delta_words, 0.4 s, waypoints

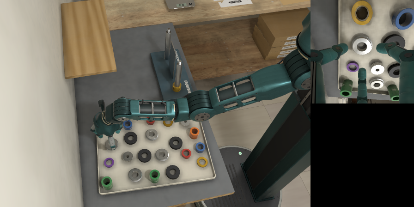R -165 1053 547, 0 100 1, 98 0 -20, 62, tips 0 -40 153, 34 20 153, -34 20 153. Base. Camera 1124, 1 83 56, 100 -2 0

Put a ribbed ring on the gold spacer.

R down 51 near 1 cw 3 open 1t500501500i499500499m500500500 B500500500
